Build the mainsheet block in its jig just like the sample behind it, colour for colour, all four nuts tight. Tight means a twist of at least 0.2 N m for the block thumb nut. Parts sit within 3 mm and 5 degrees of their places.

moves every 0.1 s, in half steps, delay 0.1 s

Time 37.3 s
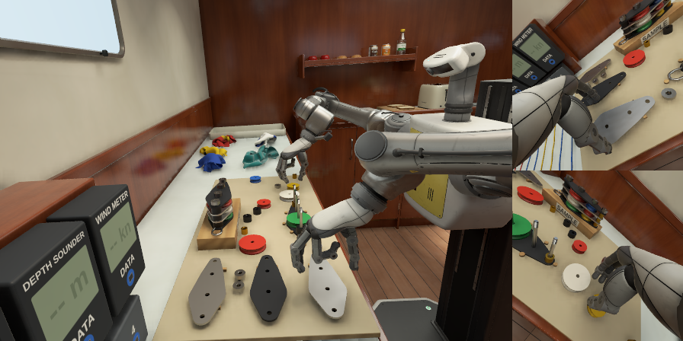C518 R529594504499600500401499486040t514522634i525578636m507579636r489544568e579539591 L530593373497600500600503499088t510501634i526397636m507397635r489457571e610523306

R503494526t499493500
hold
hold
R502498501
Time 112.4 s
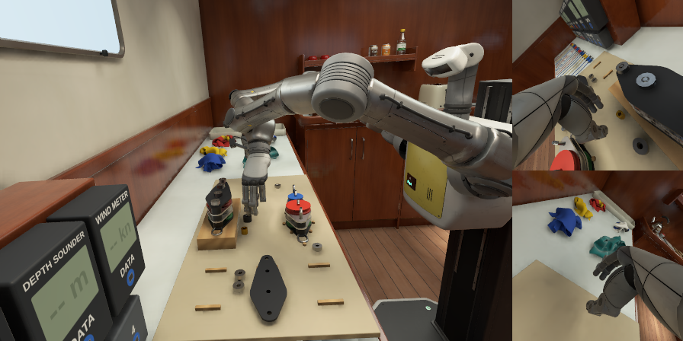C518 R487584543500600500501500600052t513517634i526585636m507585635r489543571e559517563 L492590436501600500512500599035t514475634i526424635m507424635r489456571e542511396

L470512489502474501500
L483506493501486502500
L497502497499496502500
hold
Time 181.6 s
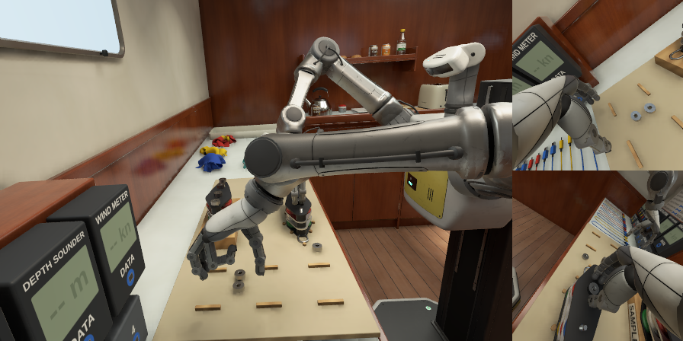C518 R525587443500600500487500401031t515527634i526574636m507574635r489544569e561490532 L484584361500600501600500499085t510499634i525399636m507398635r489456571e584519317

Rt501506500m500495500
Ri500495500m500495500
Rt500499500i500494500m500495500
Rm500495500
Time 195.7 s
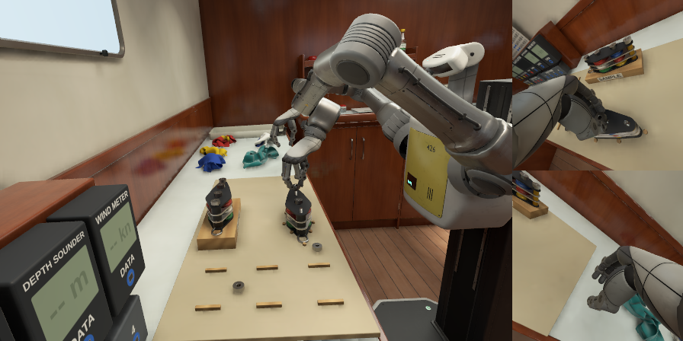C518 R526574555500600500400500501035t514525634i526576635m507576635r489544571e625526601 L526584459500600500582501557017t516468634i526435636m506435635r489454560e553494397

L499500498t500486496
L499502498t500486496
L501506498t500486496
L501508498t500486496
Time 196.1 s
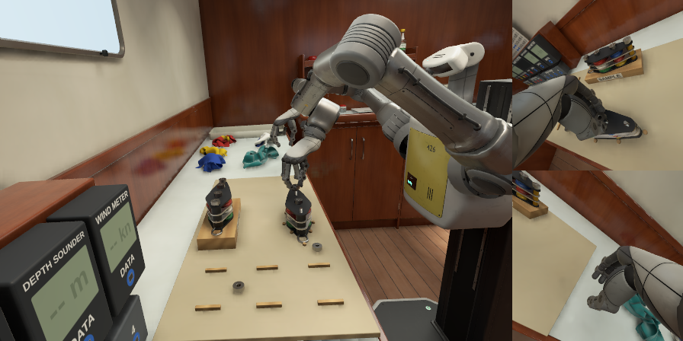C518 R526574555500600500400500501035t514525634i526576635m507576635r489544571e625526601 L525584459500600500582500557017t516468634i526435636m506435635r489454560e552495396

L502510499t500486496
L502510499t500486496
L501508498t500486496
L501504498t500486496
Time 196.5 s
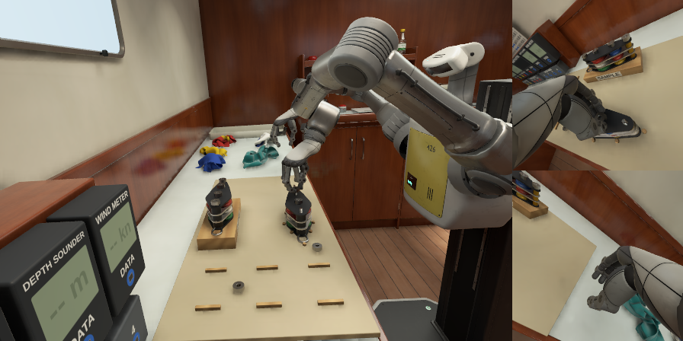C518 R526574555500600500400500501035t514525634i526576635m507576635r489544571e625526601 L525586459500600500582500557017t516468634i526435636m506435635r489454560e551496397

L502502499t500486496
L503502497t500485496
L501502498t500485496
Lt500485496
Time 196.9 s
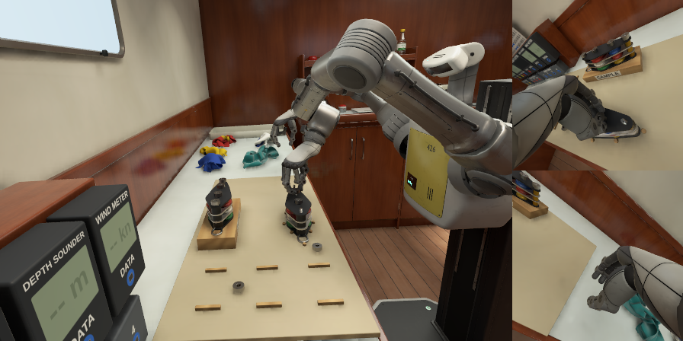C518 R526574555500600500400500501035t514525634i526576635m507576635r489544571e625526601 L525587459500600500583501556017t516468634i526435636m506435635r489454560e551496398

Lt500485496
Lt500485496
Lt499485496
Lt499485496i499508498
L503502497t499485496
Lt499485496
Lt499485496
L501502498t499485496m501505498
Lt499485496
Lt499485496
L502502499500528500500t499484495
L502502499500572500500t499483495
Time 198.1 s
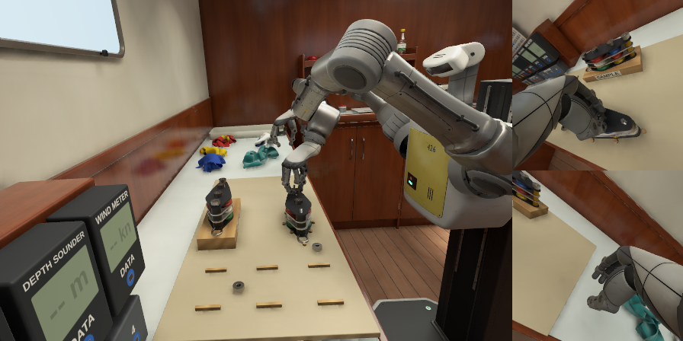C518 R526574555500600500400500501035t514525634i526576635m507576635r489544571e625526601 L525587459500600500582501557017t515468634i526436636m507435635r489454560e551497398

L501500496502604499500t499484495i498508497m499506497e502508401
L501500496502612499500t499484495
L503500497502612501500t499484495
L502500499502614501500t499484495
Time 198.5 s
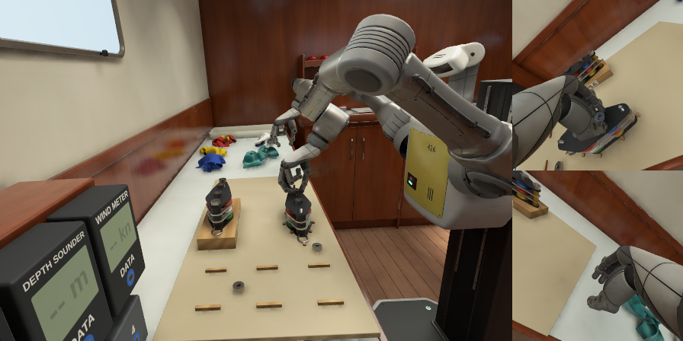C518 R526574555500600500400500501035t514525634i526576635m507576635r489544571e625526601 L525588459500600500600500495016t516468634i526436636m506435634r489454560e551498379

L503500497502610501500t499484495m500505498e497564399
L503500497502600499500t499484495
L501500498502584499500t499485496e480592434
L499500498504550501500t499485496m500506498
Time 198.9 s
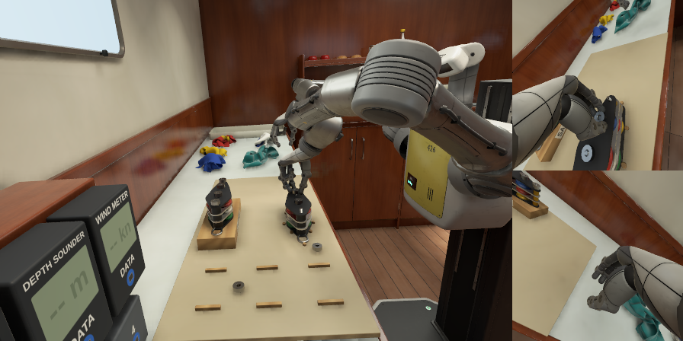C518 R526574555500600500400500501035t514525634i526576635m507576635r489544571e625526601 L526588459500600499566499425016t516467634i526435636m506434635r489454560e551510358

Lt499485496
Lt499484495
Lt499484495
Lt499489497i499506498m500504499
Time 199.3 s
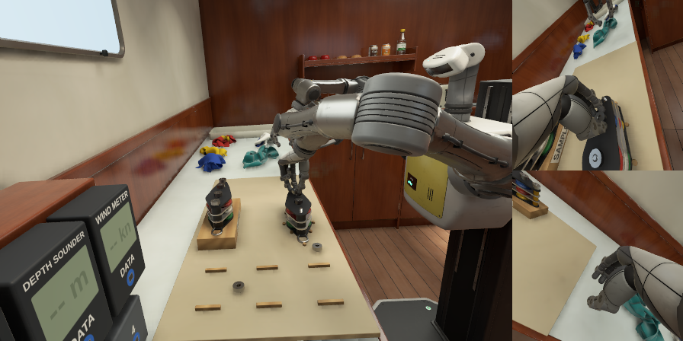C518 R526574555500600500400500501035t514525634i526576635m507576635r489544571e625527601 L525588459500600500549500413017t516468634i526436636m506435635r489454560e549518353

L501496498t500497500i500502500m500501500
L502494499t500501500i500499500m500499500
hold
L502496499500492500500t500500499i500499499m500499499
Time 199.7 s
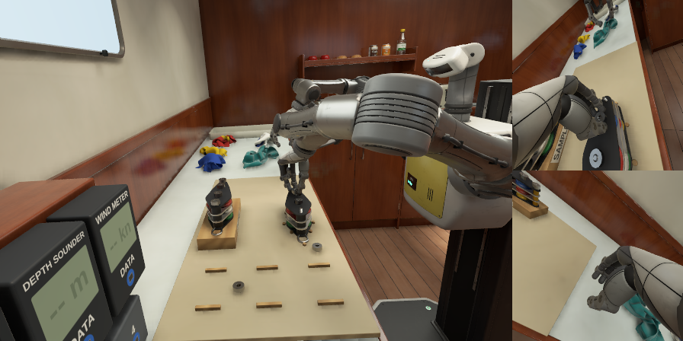C518 R526574555500600500400500501035t514525634i526576635m507576635r489544571e625527601 L525587459500600500549500413019t515469634i526435636m506434635r489454560e549518353

L503498497501458498500t500501500i500499500m500499500
L503498497498424499500t500503500i500497500m500497500
L504496499498404501500t499505500i499492500m500493500r500501504
L502496501499394502500t499503500i499491499r500501506
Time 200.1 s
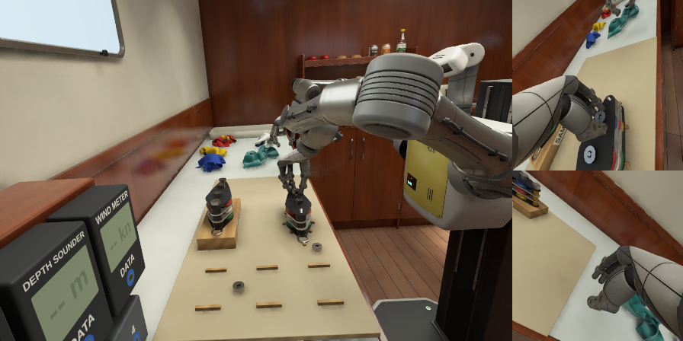C518 R526574555500600500400500501035t514525634i526576635m507576635r489544571e625527601 L525587459501600500572499430023t515471634i526432636m506432635r489454560e551510359

L501498498499388502500t500501500i500495499r500501507
L501498496498386501500t500499500i500499500m500499501r500501506e498458627
L501498498497388503500r500501505
L502498499497388503500r500501503
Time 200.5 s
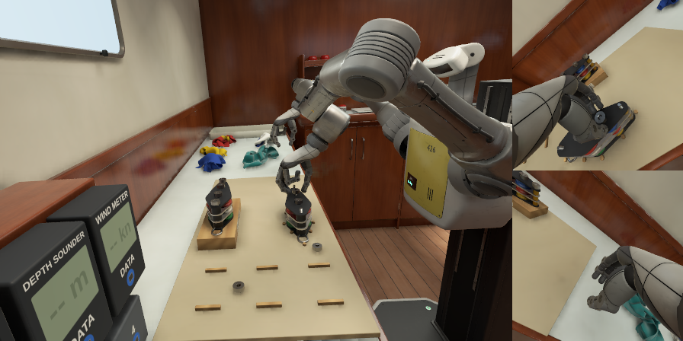C518 R526574555500600500400500501035t514525634i526576635m507576635r489544571e625526601 L525587459501600502600499504032t515473634i526425635m506426635r489455568e551498380

L504500499498388501500r500501502e495506607
L505498497496386499500
L505498497498386499500
L502500499498386499500e484534562
